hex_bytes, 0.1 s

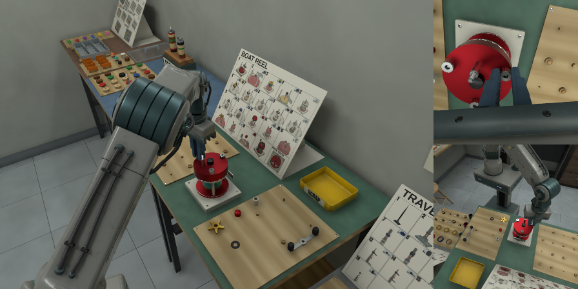R -85 607 750, 0 100 -1, -71 1 70, 14. Camera 731, -3 61 79, 100 5 0

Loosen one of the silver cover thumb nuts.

7FF8058017FC805A71BCF
